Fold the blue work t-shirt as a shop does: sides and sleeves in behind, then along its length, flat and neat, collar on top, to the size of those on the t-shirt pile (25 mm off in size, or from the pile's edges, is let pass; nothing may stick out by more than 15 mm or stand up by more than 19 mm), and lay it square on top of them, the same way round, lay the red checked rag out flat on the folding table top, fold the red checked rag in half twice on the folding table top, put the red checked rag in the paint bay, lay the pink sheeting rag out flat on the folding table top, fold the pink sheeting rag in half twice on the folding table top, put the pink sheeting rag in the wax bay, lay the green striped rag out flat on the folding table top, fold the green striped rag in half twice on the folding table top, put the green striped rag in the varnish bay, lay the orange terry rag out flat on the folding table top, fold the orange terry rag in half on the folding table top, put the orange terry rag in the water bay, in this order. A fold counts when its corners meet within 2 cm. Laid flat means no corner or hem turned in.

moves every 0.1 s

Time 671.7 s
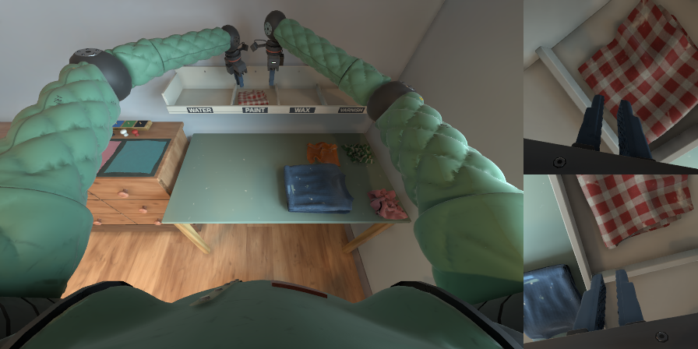C553 R510596466497600506501494600013e592562363 L472607484510597521563510423016e400543362 E500552

R489506509499500501506 L501499490496516503496e520507505
R490506507499500501500 L501499489496516503500e520507506
R492506507498500501500 L501499489497516502500
R493508506 L501500489496517502500
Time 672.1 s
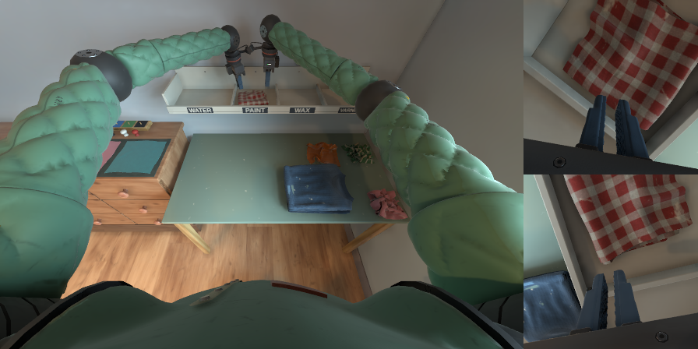C553 R506599470496600504501497600009e584562364 L472608480511599513541508409012e400543362 E500552

R493508505499500501500 L500499490496516503497
R494510505498500501500 L501499489497516503506
R495510503498500501503 L501500490497516502508e522507507
R497511501499500501503 L500501490496516502500e524506507
